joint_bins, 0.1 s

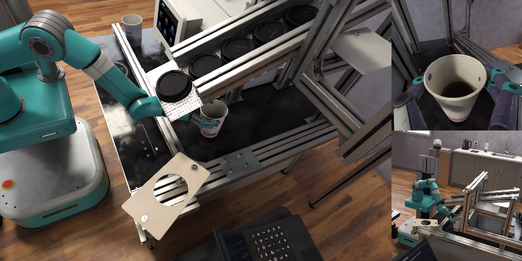R joints -61 57 88 153 53 -96, 350 601 121, 33 93 -17, 94 -33 0, 76, tips 0 -47 122, 10 45 123, -10 42 123. Torso joints 288. Camera 752 287 686, -50 33 -80, 43 90 10

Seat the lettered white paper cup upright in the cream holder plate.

122 120 147 132 141 118 147 128 128 128 128 128 128 128 128 128 128
